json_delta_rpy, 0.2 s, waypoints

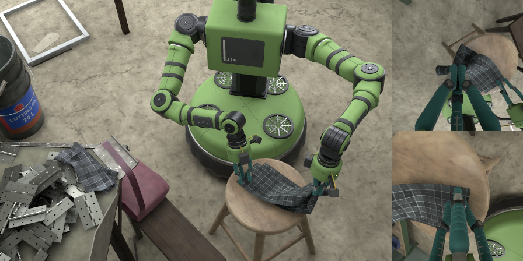R 509 76 467, 36 22 -91, 5 -97 -22, 27. L 587 317 598, 18 -5 -98, 68 -71 17, 4. Camera 1305 186 1872, -56 -19 -81, -23 97 -7

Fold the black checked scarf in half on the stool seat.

{"right": {"position": {"x": -4.0, "y": 3.0, "z": -1.0}, "rotation": {"roll": 0.0, "pitch": 0.1, "yaw": 0.0}}, "left": {"position": {"x": 0.1, "y": 0.0, "z": -0.1}, "grip": 0.00}}
